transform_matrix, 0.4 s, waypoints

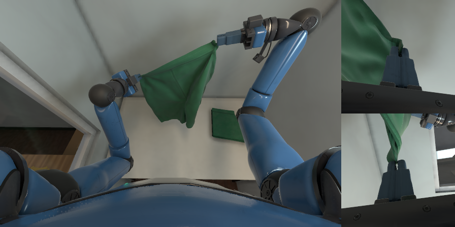R 559 -177 727, 16 95 -28, -98 18 1, 3. L 559 155 556, 86 -30 -42, 51 40 76, 3. Base. Head 0 57. Camera 101 0 956, 54 0 -84, 0 -100 0
right matrix: -0.062 -0.984 0.164 0.559 -0.276 0.175 0.945 -0.177 -0.959 0.013 -0.282 0.727; gripper: 0.003
left matrix: 0.059 0.508 0.860 0.559 0.867 0.401 -0.297 0.155 -0.495 0.763 -0.416 0.556; gripper: 0.003
base: 0.000 0.000 0.000
head: -0.001 0.999

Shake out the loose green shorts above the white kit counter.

right matrix: -0.088 -0.964 0.251 0.565 -0.298 0.266 0.917 -0.189 -0.950 0.006 -0.311 0.691; gripper: 0.005
left matrix: 0.124 0.489 0.863 0.567 0.961 0.159 -0.228 0.176 -0.249 0.857 -0.450 0.604; gripper: 0.002
head: -0.002 0.999
